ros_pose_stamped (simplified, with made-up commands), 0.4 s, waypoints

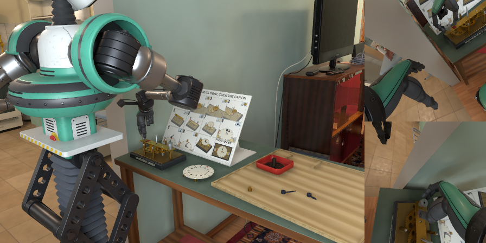R 411 198 922, 1 -2 -100, 53 85 -1, 36, tips 15 22 124, 23 73 125, 6 73 125, -10 41 61, -21 40 55. L 229 381 942, 0 1 -100, -100 0 0, 96, tips 15 12 123, 21 -106 124, 4 -106 125, -13 -107 122, -28 -104 102. Base. Camera -470 -890 1390, 69 66 -29, 68 -73 -5
right_pose: {position: {x: 0.4106, y: 0.1978, z: 0.9221}, orientation: {x: 0.278, y: 0.961, z: -0.008, w: 0.009}}
right_gripper: {position: 0.0358}
right_thumb: {thumb_x: 0.0147, thumb_y: 0.0221, thumb_z: 0.1241}
right_index: {index_x: 0.0233, index_y: 0.0725, index_z: 0.1250}
right_middle: {middle_x: 0.0057, middle_y: 0.0732, middle_z: 0.1250}
right_ring: {ring_x: -0.0098, ring_y: 0.0412, ring_z: 0.0606}
right_little: {little_x: -0.0214, little_y: 0.0397, little_z: 0.0549}
left_pose: {position: {x: 0.2289, y: 0.3811, z: 0.9416}, orientation: {x: -0.708, y: 0.706, z: 0.002, w: 0.002}}
left_gripper: {position: 0.0960}
left_thumb: {thumb_x: 0.0150, thumb_y: 0.0120, thumb_z: 0.1231}
left_index: {index_x: 0.0211, index_y: -0.1057, index_z: 0.1242}
left_middle: {middle_x: 0.0040, middle_y: -0.1062, middle_z: 0.1253}
left_ring: {ring_x: -0.0126, ring_y: -0.1069, ring_z: 0.1215}
left_little: {little_x: -0.0282, little_y: -0.1044, little_z: 0.1022}
base: {forward: 0.0000, left: 0.0000, turn_left: 0.000}

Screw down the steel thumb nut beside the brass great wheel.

right_pose: {position: {x: 0.4120, y: 0.1981, z: 0.9230}, orientation: {x: -0.030, y: 1.000, z: -0.008, w: 0.003}}
right_gripper: {position: 0.0355}
right_thumb: {thumb_x: 0.0148, thumb_y: 0.0223, thumb_z: 0.1241}
right_index: {index_x: 0.0233, index_y: 0.0715, index_z: 0.1250}
right_middle: {middle_x: 0.0067, middle_y: 0.0724, middle_z: 0.1250}
right_ring: {ring_x: -0.0098, ring_y: 0.0405, ring_z: 0.0664}
right_little: {little_x: -0.0210, little_y: 0.0386, little_z: 0.0588}
left_pose: {position: {x: 0.2288, y: 0.3815, z: 0.9415}, orientation: {x: -0.708, y: 0.706, z: 0.002, w: 0.002}}
base: {forward: 0.0000, left: -0.0001, turn_left: 0.000}
